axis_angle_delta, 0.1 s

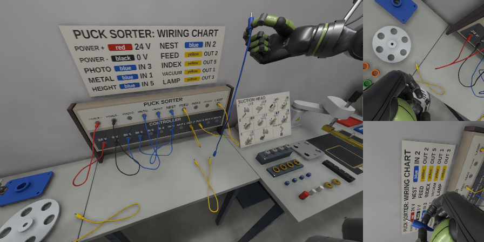R 435 -296 611, 42 84 34, 81 -17 -57, 0, tips 18 35 106, 19 56 108, 7 45 62, -10 43 56, -22 42 51. L 348 298 327, -4 -87 -49, -37 -44 82, 14, tips 17 -26 106, 17 -68 108, 7 -44 74, -10 -40 66, -21 -39 59. Base. Head -17 36. Camera 105 -26 609, 77 -24 -59, -29 -96 0

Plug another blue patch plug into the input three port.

right position: 0.0 0.0 0.0; gripper: 0.0; thumb: 0.2 1.6 -0.9; index: 0.4 -1.7 -1.3; middle: 0.0 0.0 0.0; ring: 0.0 0.0 0.0; little: 0.0 0.0 0.0
left position: 0.0 0.0 0.0; rotation: -0.12 0.99 0.02 0.1; thumb: 0.0 0.0 -0.1; index: 0.0 0.0 0.0; middle: 0.0 0.0 0.0; ring: 0.0 0.0 -0.1; little: 0.0 0.0 0.0
base: 0.0 0.0 0.0
